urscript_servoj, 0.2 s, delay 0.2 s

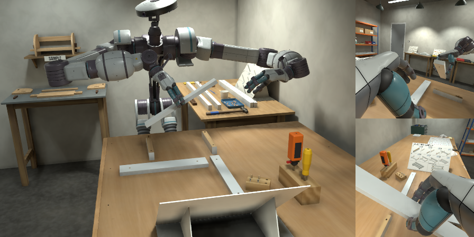R joints 108 42 -82 132 48 -72 105, 597 59 1064, 0 49 -87, 100 -1 -1, 38, tips 22 27 153, 30 86 154, 6 86 154. L joints 72 76 -44 89 152 -73 -40, 626 411 1104, -28 -69 -66, -66 64 -39, 76, tips 21 -10 153, 29 -106 154, 5 -106 155. Torso joints 454. Base. Camera 2153 -198 1496, -94 15 -31, 16 99 -3
servoj([1.8792, 0.7358, -1.4398, 2.3124, 0.8337, -1.2484, 1.8402]) # right
rq_move(173) # right
set_thumb([0.022, 0.027, 0.153]) # right
set_index([0.030, 0.086, 0.154]) # right
set_middle([0.006, 0.086, 0.154]) # right
servoj([1.2488, 1.3333, -0.7626, 1.5448, 2.6465, -1.2781, -0.6981]) # left
rq_move(93) # left
set_thumb([0.021, -0.010, 0.153]) # left
set_index([0.029, -0.106, 0.154]) # left
set_middle([0.005, -0.106, 0.155]) # left
set_torso([0.454])
set_base([0.000, 0.000, 0.0000])

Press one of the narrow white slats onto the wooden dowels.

servoj([1.9164, 0.6289, -1.5498, 2.3733, 0.7990, -1.4812, 1.8775]) # right
rq_move(205) # right
set_thumb([0.027, 0.069, 0.139]) # right
set_index([0.029, 0.060, 0.145]) # right
set_middle([0.006, 0.072, 0.149]) # right
servoj([1.2311, 1.3264, -0.7633, 1.5650, 2.5075, -1.3596, -0.9177]) # left
rq_move(92) # left
set_thumb([0.022, -0.010, 0.153]) # left
set_index([0.029, -0.105, 0.154]) # left
set_base([0.000, 0.000, 0.0001])
